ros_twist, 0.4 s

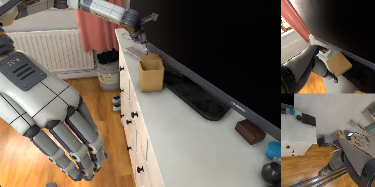R 609 -82 387, 0 0 -100, 100 0 0, 96, tips 15 -12 123, 21 106 124, 4 106 125, -13 107 122, -28 104 102. L 423 743 138, 27 18 -95, 42 -91 -5, 96, tips 15 13 123, 24 -106 124, 6 -106 125, -10 -40 66, -22 -39 59. Camera 783 -237 634, -29 74 -60, 93 38 3

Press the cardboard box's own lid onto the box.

right_twist: {linear: {x: 0.000, y: 0.000, z: 0.000}, angular: {x: 0.00, y: 0.00, z: 0.00}}
right_gripper: {position: 0.096}
right_thumb: {thumb_x: 0.000, thumb_y: 0.000, thumb_z: 0.000}
right_index: {index_x: 0.000, index_y: 0.000, index_z: 0.000}
right_middle: {middle_x: 0.000, middle_y: 0.000, middle_z: 0.000}
right_ring: {ring_x: 0.000, ring_y: 0.000, ring_z: 0.000}
right_little: {little_x: 0.000, little_y: 0.000, little_z: 0.000}
left_twist: {linear: {x: 0.002, y: 0.021, z: -0.028}, angular: {x: -0.09, y: -0.05, z: 0.26}}
left_gripper: {position: 0.096}
left_thumb: {thumb_x: 0.000, thumb_y: 0.000, thumb_z: 0.000}
left_index: {index_x: 0.000, index_y: 0.000, index_z: 0.000}
left_middle: {middle_x: 0.000, middle_y: 0.000, middle_z: 0.000}
left_ring: {ring_x: 0.000, ring_y: 0.000, ring_z: 0.000}
left_little: {little_x: 0.000, little_y: 0.000, little_z: 0.000}
